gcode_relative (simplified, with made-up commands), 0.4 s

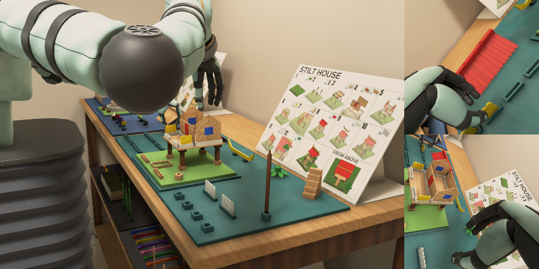R 410 -191 228, 1 1 -100, 80 60 1, 40, tips 13 13 104, 18 66 105, 3 65 106. L 497 280 57, 5 -1 -100, -99 11 -5, 20, tips 13 -23 105, 18 -56 105, 3 -55 105. Base. Camera 77 -902 388, 40 87 -28, 91 -41 0

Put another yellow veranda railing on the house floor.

T1 G91 G1 X0.0 Y0.0 Z0.0 A0.0 B0.0 C0.0 S40.5
T2 G91 G1 X-0.4 Y0.4 Z-14.7 A0.2 B0.1 C4.6 S19.6
